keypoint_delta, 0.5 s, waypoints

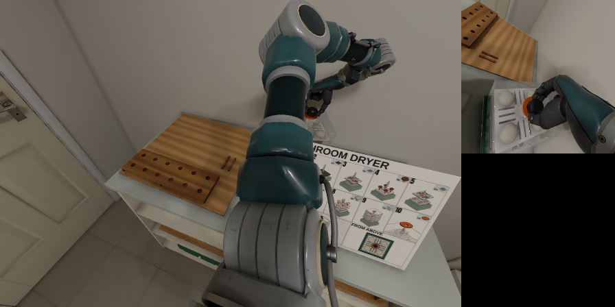R 302 357 580, 0 100 -1, -76 0 65, 30, tips 15 23 125, 24 67 127, 7 68 127, -10 40 66, -21 39 59. Base. Head -68 45. Camera 613, 0 71 70, 100 0 0

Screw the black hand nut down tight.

R501501501460501498540501500t501514496i499492497m499494497r500501495l501501496 B500500500
